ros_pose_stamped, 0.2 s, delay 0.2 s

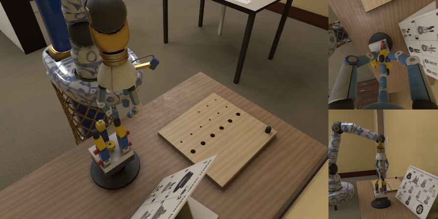R 462 -112 257, 1 -2 -100, 67 -74 2, 29, tips 0 -23 146, 19 11 146, -19 11 146. Base. Camera 873 -322 704, -54 45 -71, 66 75 -2
pose: {position: {x: 0.4621, y: -0.1115, z: 0.2570}, orientation: {x: 0.934, y: 0.357, z: 0.003, w: 0.012}}
gripper: {position: 0.0285}
thumb: {thumb_x: 0.0000, thumb_y: -0.0229, thumb_z: 0.1465}
index: {index_x: 0.0189, index_y: 0.0111, index_z: 0.1460}
middle: {middle_x: -0.0190, middle_y: 0.0110, middle_z: 0.1465}
base: {forward: 0.0000, left: 0.0000, turn_left: 0.000}

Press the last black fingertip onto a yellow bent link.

pose: {position: {x: 0.5155, y: -0.0093, z: 0.2580}, orientation: {x: 0.934, y: 0.357, z: 0.025, w: 0.012}}
gripper: {position: 0.0307}
thumb: {thumb_x: 0.0000, thumb_y: -0.0234, thumb_z: 0.1468}
index: {index_x: 0.0199, index_y: 0.0120, index_z: 0.1469}
middle: {middle_x: -0.0206, middle_y: 0.0117, middle_z: 0.1470}
base: {forward: 0.0001, left: -0.0001, turn_left: 0.000}
